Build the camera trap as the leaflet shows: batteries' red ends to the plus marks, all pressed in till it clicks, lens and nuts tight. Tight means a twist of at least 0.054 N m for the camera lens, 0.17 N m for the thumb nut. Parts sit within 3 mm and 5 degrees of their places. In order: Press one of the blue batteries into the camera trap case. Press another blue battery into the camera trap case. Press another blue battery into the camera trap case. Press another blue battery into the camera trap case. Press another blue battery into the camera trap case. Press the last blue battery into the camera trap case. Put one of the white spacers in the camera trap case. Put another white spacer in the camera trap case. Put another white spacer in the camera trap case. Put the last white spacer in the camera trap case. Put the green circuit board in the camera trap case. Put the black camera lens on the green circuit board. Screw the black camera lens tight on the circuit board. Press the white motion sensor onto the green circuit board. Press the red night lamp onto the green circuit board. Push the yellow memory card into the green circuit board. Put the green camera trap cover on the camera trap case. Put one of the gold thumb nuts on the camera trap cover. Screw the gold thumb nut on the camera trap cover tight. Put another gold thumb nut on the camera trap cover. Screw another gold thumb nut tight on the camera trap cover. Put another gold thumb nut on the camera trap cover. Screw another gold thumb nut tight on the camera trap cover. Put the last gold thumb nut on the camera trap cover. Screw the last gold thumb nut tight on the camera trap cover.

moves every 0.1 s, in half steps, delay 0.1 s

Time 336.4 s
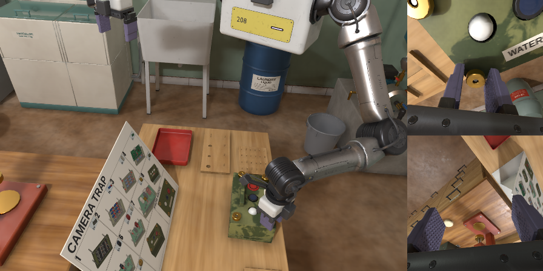C539 R438587468501600502584500445094e411576536 L555683383499600500558500581028e626634418

L498500500498470500500
hold
L498500500500508500500
L498500500500550500500
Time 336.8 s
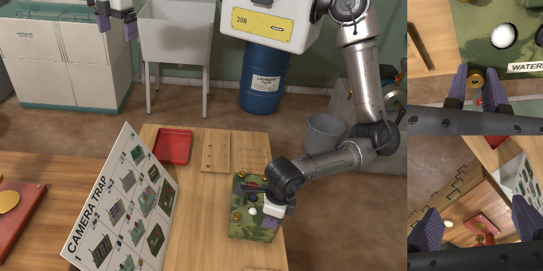C539 R438587468501600502584500445094e411576536 L554683384500600500539500592024e625635419

L498500500500596500500e516466466
L498500500500622500500
L498498500500626500500
L498500500500626500500
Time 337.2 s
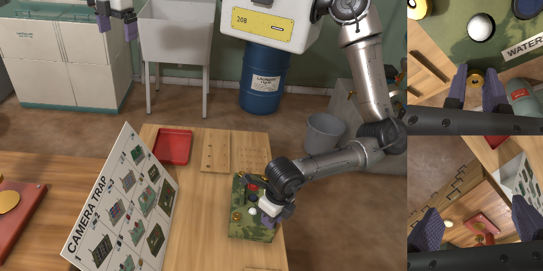C539 R438587468501600502584500445094e411576536 L556683382500600500587500549024e628628413

L498500500500626500500
L498500500500626500500
L498500500500626500500
L500500500500626500500
